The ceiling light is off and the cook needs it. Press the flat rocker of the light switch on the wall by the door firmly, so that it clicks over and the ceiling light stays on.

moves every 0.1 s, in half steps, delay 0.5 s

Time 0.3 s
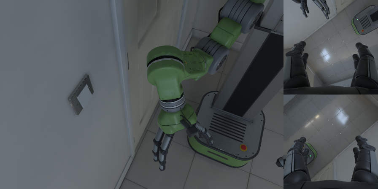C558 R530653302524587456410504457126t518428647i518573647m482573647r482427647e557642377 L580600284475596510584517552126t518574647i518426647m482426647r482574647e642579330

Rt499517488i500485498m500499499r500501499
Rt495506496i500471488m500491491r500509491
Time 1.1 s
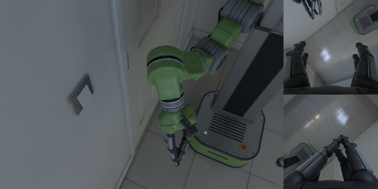C558 R530653302524587456410504457000t517522644i518530657m482509654r482491654e557642377 L580600284475596510584517552126t518574647i518426647m482426647r482574647e642579330

hold
R497492505504496505500
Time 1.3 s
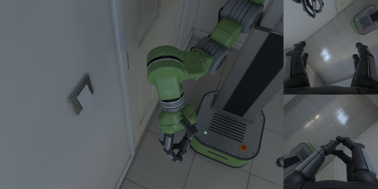C558 R530653303524587456410504457000t506513646i518514638m482506633r482494633e557642377 L580600284475596510584517552126t518574647i518426647m482426647r482574647e642579330

R486482508509492512500
R475474511514488520500
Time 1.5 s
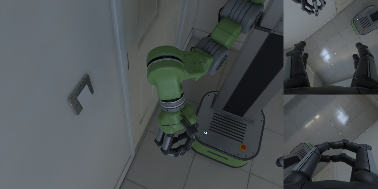C558 R530653303524587456410504457000t502504647i518509611m482509611r482491611e557642377 L580600284475596510584517552126t518574647i518426647m482426647r482574647e642579330

R468472516520486525500
R465468521523482529500
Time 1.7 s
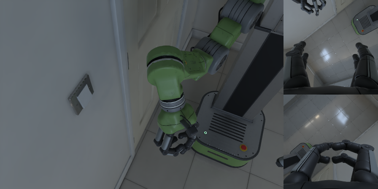C558 R530653303524587456410504457000t500502647i518511609m482511609r482489609e557642377 L580600284475596510584517552126t518574647i518426647m482426647r482574647e642579330

R464468523523482529500
R464468523523482529500
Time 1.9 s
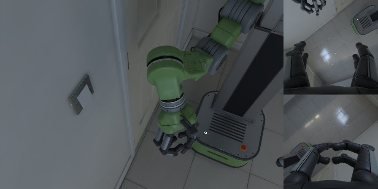C558 R530653303524587458410503457000t500501647i518511609m482511608r482489608e557641377 L580600284475596510584517552126t518574647i518426647m482426647r482574647e642579330

R464468523522482531500 L503500502
R465468521522482531500
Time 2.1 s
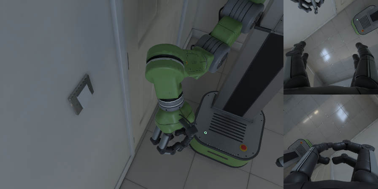C558 R526650304518592465412499452000t500500647i518511609m482511608r482489608e557631375 L580600284475596510584517552126t518574647i518426647m482426647r482574647e642579330

R463470520523482529500
R463468520523482529500
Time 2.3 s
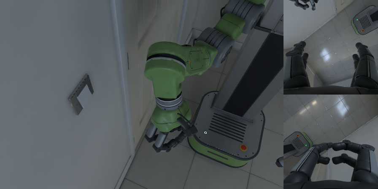C558 R522648306512595471415495447000t500500647i518511609m482511608r482489608e557627374 L580600284475596510584517552126t518574647i518426647m482426647r482574647e642579330

R465470521523482529500
R466468520522484531500
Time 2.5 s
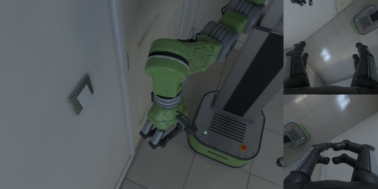C558 R518645309504598480420491441000t500500647i518511609m482511608r482489608e558621373 L580600284475596510584517552126t518574647i518426647m482426647r482574647e642579330

R464470519522484531500
R464468519523482529500
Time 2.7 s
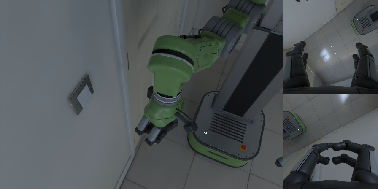C558 R513642311495599487425488435000t500500647i518511609m482511608r482489608e559616372 L580601284475596510584516552126t518574647i518426647m482426647r482574647e641579330

R464470519523482529500
R463470520523482529500
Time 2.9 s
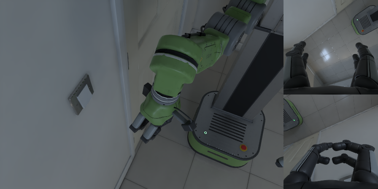C558 R509639313486599495431486429000t500500647i518511609m482511608r482489608e559612371 L580601284475596510584517552126t518574647i518426647m482426647r482574647e641579330

R462470522523482529500
R462470522522482531500
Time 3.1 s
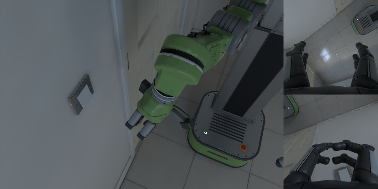C558 R504636315476597501437485424000t500500647i518511609m482511608r482489608e560610370 L580601284475596510584517552126t518574647i518426647m482426647r482574647e642579330

R464472519522482531500
R466472520523482529500
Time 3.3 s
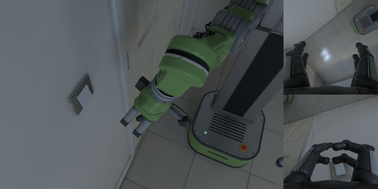C558 R500633317466594507443485419000t500500647i518511609m482511608r482489608e561608369 L580601284475596510584517552126t518574647i518426647m482426647r482574647e642579330

R465472521523482529500
R468476521519486527500
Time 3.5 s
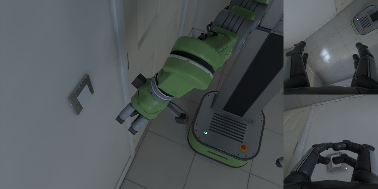C558 R495629319456589512450487414000t500500647i518511609m482511608r482489608e562609368 L580601284475596510584517552126t518574647i518426647m482426647r482574647e642579330

R475480516517488523500
R487486511510492515500
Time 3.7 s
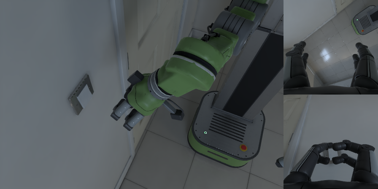C558 R490626322446583515458489410000t500500647i518511609m482511608r482489608e563610369 L580601284475596510584517552126t518574647i518426647m482426647r482574647e642579330

hold
hold
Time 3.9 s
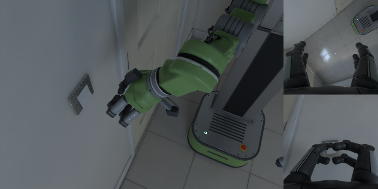C558 R486623323437575518465492407000t500500647i518511609m482511608r482489608e563612369 L580601284475596510584517552126t518574647i518426647m482426647r482574647e642579330

hold
hold
